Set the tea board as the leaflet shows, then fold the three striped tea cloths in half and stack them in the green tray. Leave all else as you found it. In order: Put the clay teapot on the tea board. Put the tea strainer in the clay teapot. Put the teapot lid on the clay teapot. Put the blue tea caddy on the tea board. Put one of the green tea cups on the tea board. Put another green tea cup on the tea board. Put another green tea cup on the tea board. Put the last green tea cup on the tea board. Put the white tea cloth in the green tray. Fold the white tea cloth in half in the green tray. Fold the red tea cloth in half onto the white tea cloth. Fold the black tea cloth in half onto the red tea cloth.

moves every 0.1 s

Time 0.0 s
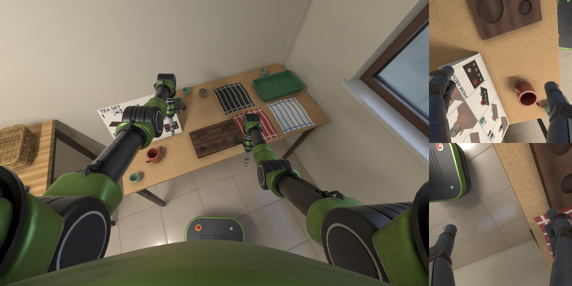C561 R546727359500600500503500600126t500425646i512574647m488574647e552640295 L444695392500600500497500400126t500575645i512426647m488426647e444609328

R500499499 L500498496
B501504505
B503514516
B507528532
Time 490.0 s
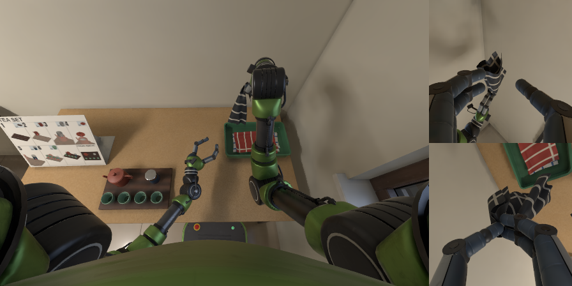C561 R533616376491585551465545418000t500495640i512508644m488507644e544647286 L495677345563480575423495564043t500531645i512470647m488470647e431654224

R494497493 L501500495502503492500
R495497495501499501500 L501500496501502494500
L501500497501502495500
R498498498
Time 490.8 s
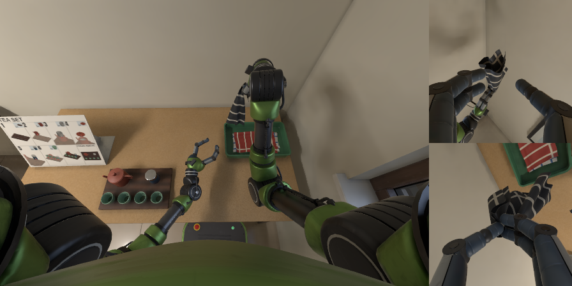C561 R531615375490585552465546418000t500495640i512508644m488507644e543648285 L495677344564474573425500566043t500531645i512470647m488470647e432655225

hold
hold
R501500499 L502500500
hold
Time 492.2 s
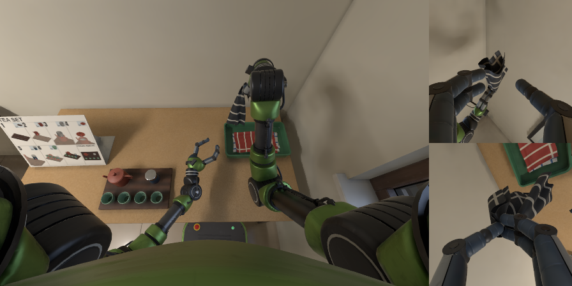C561 R531615375490585552465546418000t500495640i512508644m488507644e544648285 L495677344564474573425500566043t500531645i512470647m488470647e432655226

hold
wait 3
R500499498500499500500
R500498498500498501500
R500498497500496502500
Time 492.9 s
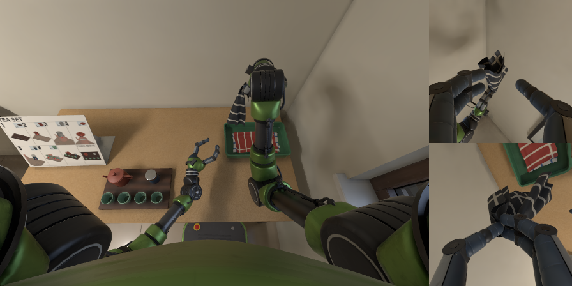C561 R531615375489585552466546418000t500495640i512508644m488507644e544648285 L495677344564474573425500566043t500531645i512470647m488470647e432655226

R500497496500495502500
R500496496500493503500
R500495495499491504500
R500494495499490505500
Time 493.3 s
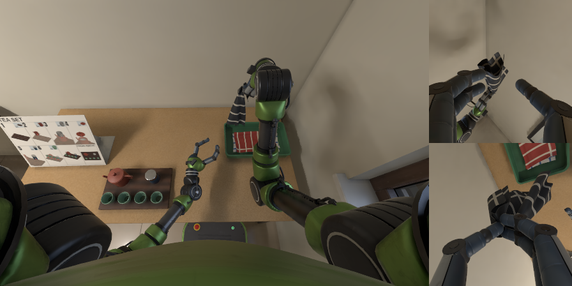C561 R531614374483585550470544416000t500495640i512508644m488507644e545648286 L495677344564474573425500566043t500531645i512470647m488470647e432655226

R499494494499488505500
R499494494499488505500
R499494493499488505500
R500494493499488505500
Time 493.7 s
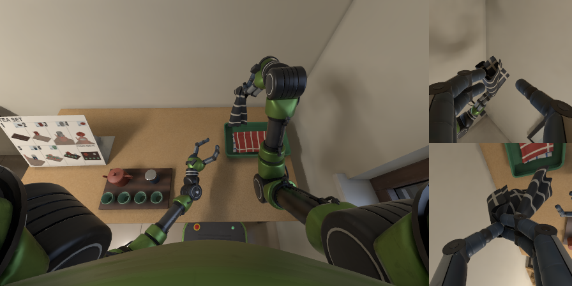C561 R530613372472584546479542412000t500495640i512508644m488507644e548647287 L495677344564474573425500566043t500531645i512470647m488470647e432655226

R500494494499488505500
R499494494499488505500
R499494494499487505500
R499494494499487505500
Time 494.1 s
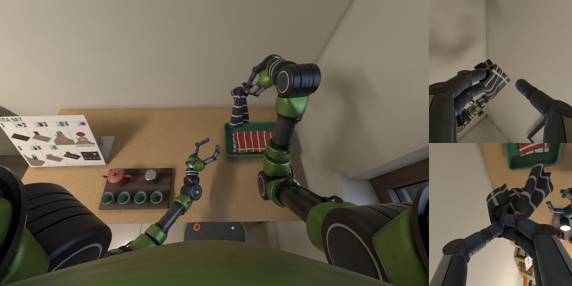C561 R530611371462583541489540409000t500496640i512508644m488507644e552647289 L495677344564474573425500566043t500531645i512470647m488470647e432655226

R499494495498488505500
R500494495498488505500
R500494495497488505500
R500494494496488505500
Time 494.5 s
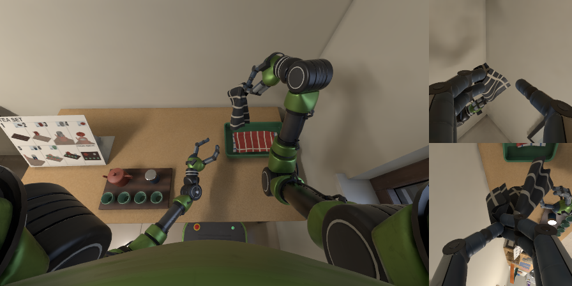C561 R529609369453582533500537407000t500496640i512508644m488507644e555645292 L495677344564474573425500566043t500531645i512470647m488470647e432655226

R499494495495489505500
R499494495494489505500
R499494495493489504500
R499493495493489504500
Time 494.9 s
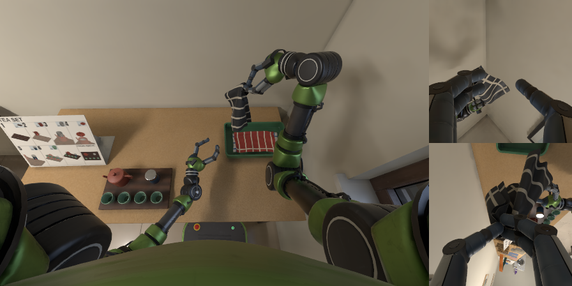C561 R529608368445581522510532406000t500496640i512508644m488507644e558643296 L495677344564474573425500566043t500531645i512470647m488470647e432655226

R500494496493489504500
R500494496494490504500
R500494496494490504500
R499494496494490504500
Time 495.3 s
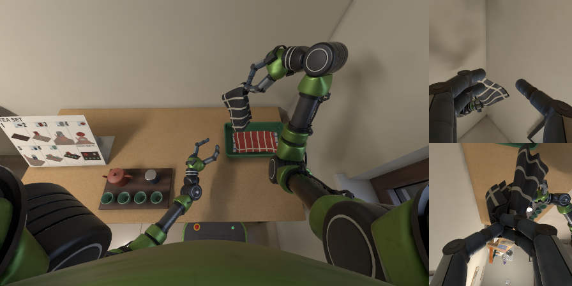C561 R528606366440579509519525405000t500496640i512508644m488507644e561640300 L495677344564474573425500566043t500531645i512470647m488470647e432655226

R499494496494490504500
R499494496494490504500
R500494496495491503500
R500496496495493503500
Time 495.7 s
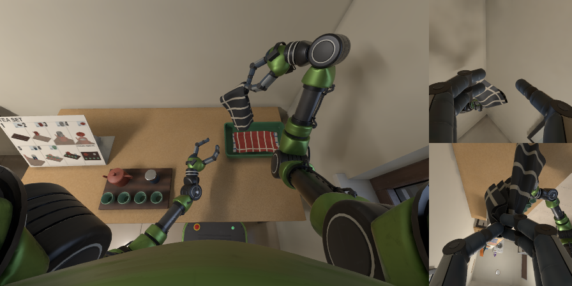C561 R528604365436577497529520406000t500496640i512508644m488507644e563637303 L495677344564474573425500566043t500531645i512470647m488470647e432655226

R499496497496494502500
R499497497497495502500
R499497497498495502500
hold
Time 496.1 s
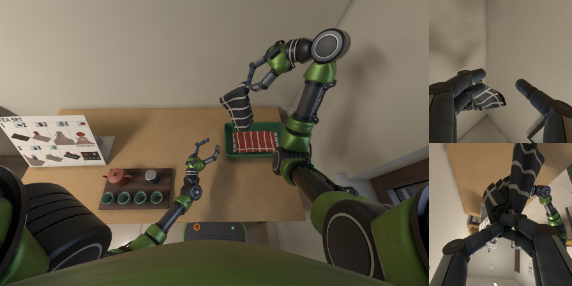C561 R528603364435575490534517408000t500496640i512508644m488507644e564635305 L495677344564474573425500566043t500531645i512470647m488470647e432655226

R500498498499498501500
hold
R500499499499499500500
hold
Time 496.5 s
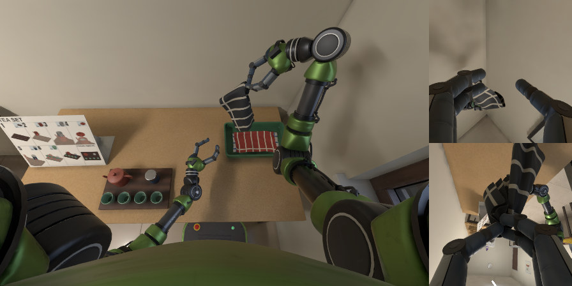C561 R528603364434574488536516408000t500496640i512508644m488507644e564635305 L495677344564474573425500566043t500531645i512470647m488470647e432655226

hold
hold
hold
hold
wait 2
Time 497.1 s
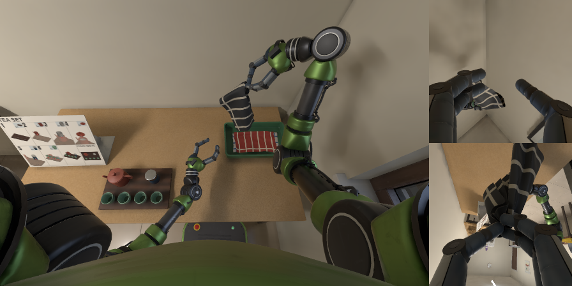C561 R528603364435574487536516408000t500496640i512508644m488507644e564635306 L495677344564474573425500566043t500531645i512470647m488470647e432655226

hold
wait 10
L501499499
R501499499 L503499500501501499500
R502499500 L506498501502502498500
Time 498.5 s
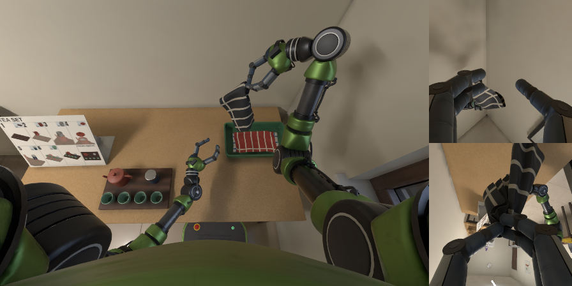C561 R528603364435574487536516408000t500496640i512508644m488507644e564635306 L496677344564473572425500566043t500531645i512470647m488470647e432655226

R503499501 L508497502502503498500t500501500i500499500m500499500
R505499502 L511496503503504497500
R506499502 L513495503503504497500
R507499502 L515494504504505496500
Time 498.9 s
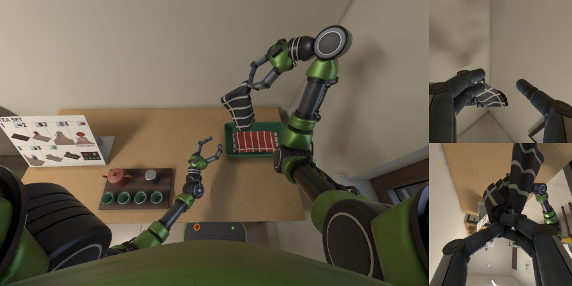C561 R530603365435574487536516408000t500496640i512508644m488507644e565634306 L499676346566469569428501569045t500532645i512470647m488470647e434656229

R507499503 L517493505504506495500i500499500m500499500
R507500503 L518493505505507495500
R507500503 L518493505505507495500
R508500503 L518494505505506495500
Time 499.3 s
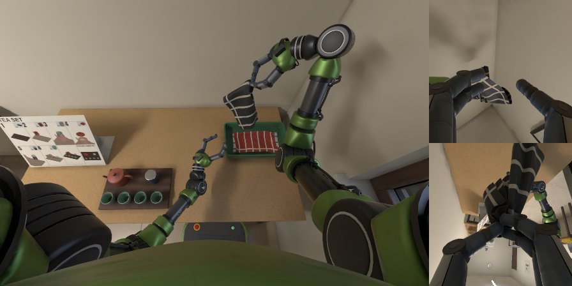C561 R532603366435574487537516408000t500496640i512508644m488507644e566634307 L505674347568462562433501574046t500532645i512469647m488469647e436657233

R508499503 L518493505504506495500t500501500
R507499503 L518494505504506495500
R507499503 L517493505504506495500
R506499503 L515495504504506496500
